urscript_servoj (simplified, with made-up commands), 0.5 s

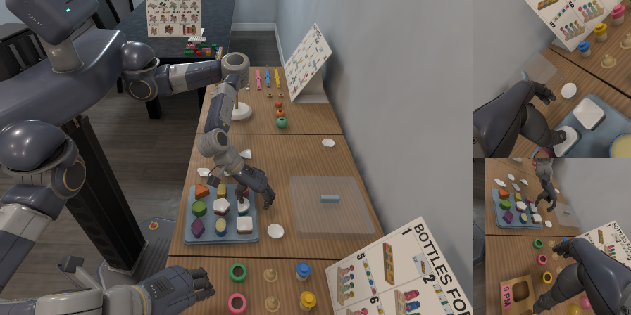R joints 84 80 -63 94 110 -94 -47, 400 -361 212, 0 0 -100, 50 86 0, 96, tips 15 -12 123, 21 106 124, 4 106 125, -13 107 122, -28 104 102. L joints 16 92 -103 101 50 -76 94, 488 1 84, 2 0 -100, -100 1 -2, 61, tips 15 -9 125, 24 -85 126, 6 -85 126, -10 -41 63, -22 -40 57. Torso joints 482. Camera 564 -514 759, -17 71 -68, 97 22 -2
right: servoj([1.4742, 1.3884, -1.0936, 1.6344, 1.9160, -1.6359, -0.8258])
right: rq_move(0)
right: set_thumb([0.015, -0.012, 0.123])
right: set_index([0.021, 0.106, 0.124])
right: set_middle([0.004, 0.106, 0.125])
right: set_ring([-0.013, 0.107, 0.122])
right: set_little([-0.028, 0.104, 0.102])
left: servoj([0.2781, 1.6019, -1.7964, 1.7650, 0.8678, -1.3325, 1.6379])
left: rq_move(94)
left: set_thumb([0.015, -0.009, 0.125])
left: set_index([0.024, -0.085, 0.126])
left: set_middle([0.006, -0.085, 0.126])
left: set_ring([-0.010, -0.041, 0.063])
left: set_little([-0.022, -0.040, 0.057])
set_torso([0.482])

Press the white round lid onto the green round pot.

right: servoj([1.4762, 1.3777, -1.0982, 1.6379, 1.9069, -1.6333, -0.8301])
left: servoj([0.3245, 1.5943, -1.7976, 1.6236, 0.9468, -1.0136, 1.2104])
left: rq_move(87)
left: set_thumb([0.015, -0.008, 0.125])
left: set_index([0.024, -0.086, 0.126])
left: set_middle([0.006, -0.086, 0.126])
left: set_ring([-0.010, -0.041, 0.066])
left: set_little([-0.021, -0.040, 0.059])
set_torso([0.486])
